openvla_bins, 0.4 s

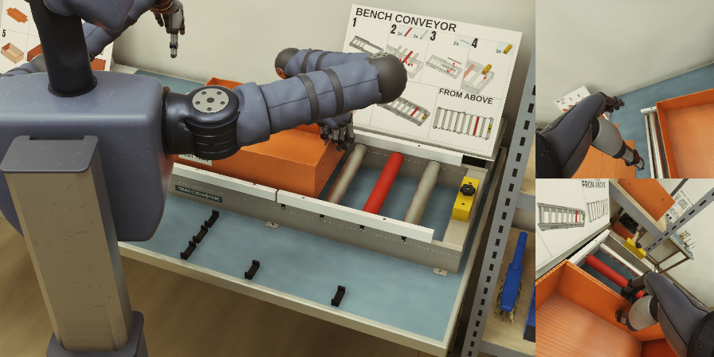R 157 -85 1675, 2 78 62, 91 24 -33, 17, tips 15 31 124, 23 63 126, 6 63 125, -10 40 66, -22 39 60. L -220 -332 1716, 2 79 62, -3 62 -78, 96, tips 15 12 123, 21 -106 124, 4 -106 125, -13 -107 122, -28 -104 102. Base. Camera 1132, -2 -78 -62

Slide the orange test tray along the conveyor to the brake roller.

135 130 125 128 128 128 44 128 128 128 128 128 128 128 128 128 128 128 128 128 128 128 128 128 128 128 128 128 255 128 128 128 128 128 128 128 128 128 128 128 128 128 128 128 128 128 128
